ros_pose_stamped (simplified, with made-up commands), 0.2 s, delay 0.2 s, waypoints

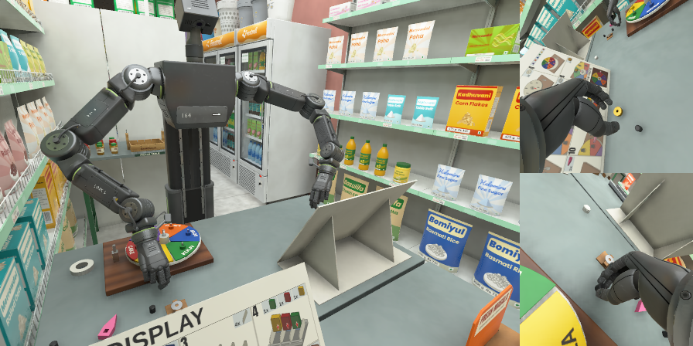R 484 -253 31, 0 0 -100, 99 17 0, 7, tips 12 28 105, 20 47 105, 6 48 105, -8 34 51, -17 33 46. L 440 319 119, 0 0 -100, -50 86 0, 31, tips 12 -18 105, 20 -61 105, 5 -61 105, -8 -33 55, -18 -33 50. Base. Camera 1103 -332 540, -81 49 -32, 51 86 3
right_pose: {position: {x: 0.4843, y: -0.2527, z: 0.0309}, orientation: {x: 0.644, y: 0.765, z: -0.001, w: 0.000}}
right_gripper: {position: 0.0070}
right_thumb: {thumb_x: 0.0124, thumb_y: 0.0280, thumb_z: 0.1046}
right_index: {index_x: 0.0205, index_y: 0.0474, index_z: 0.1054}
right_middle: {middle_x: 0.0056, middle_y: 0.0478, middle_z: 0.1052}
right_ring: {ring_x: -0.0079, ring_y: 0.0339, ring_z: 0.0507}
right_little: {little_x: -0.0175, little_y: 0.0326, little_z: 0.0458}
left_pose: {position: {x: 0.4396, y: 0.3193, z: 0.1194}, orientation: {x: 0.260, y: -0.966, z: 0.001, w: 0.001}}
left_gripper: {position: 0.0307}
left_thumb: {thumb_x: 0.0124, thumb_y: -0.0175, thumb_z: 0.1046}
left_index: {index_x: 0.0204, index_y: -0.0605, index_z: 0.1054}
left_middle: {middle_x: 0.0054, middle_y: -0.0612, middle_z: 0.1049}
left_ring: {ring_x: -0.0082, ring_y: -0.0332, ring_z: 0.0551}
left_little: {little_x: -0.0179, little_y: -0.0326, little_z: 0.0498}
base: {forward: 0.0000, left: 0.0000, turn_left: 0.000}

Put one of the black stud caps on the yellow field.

right_pose: {position: {x: 0.4202, y: -0.2482, z: 0.0935}, orientation: {x: 0.642, y: 0.766, z: 0.000, w: -0.002}}
right_gripper: {position: 0.0000}
right_thumb: {thumb_x: 0.0135, thumb_y: 0.0362, thumb_z: 0.1019}
right_index: {index_x: 0.0194, index_y: 0.0434, index_z: 0.1040}
right_middle: {middle_x: 0.0054, middle_y: 0.0446, middle_z: 0.1038}
right_ring: {ring_x: -0.0079, ring_y: 0.0345, ring_z: 0.0496}
right_little: {little_x: -0.0174, little_y: 0.0336, little_z: 0.0450}
left_pose: {position: {x: 0.4392, y: 0.3195, z: 0.1201}, orientation: {x: 0.260, y: -0.966, z: 0.001, w: 0.000}}
left_gripper: {position: 0.0311}
left_thumb: {thumb_x: 0.0125, thumb_y: -0.0176, thumb_z: 0.1046}
left_index: {index_x: 0.0203, index_y: -0.0600, index_z: 0.1054}
left_middle: {middle_x: 0.0054, middle_y: -0.0611, middle_z: 0.1049}
left_ring: {ring_x: -0.0081, ring_y: -0.0332, ring_z: 0.0545}
left_little: {little_x: -0.0177, little_y: -0.0326, little_z: 0.0495}
base: {forward: 0.0003, left: -0.0007, turn_left: 0.000}
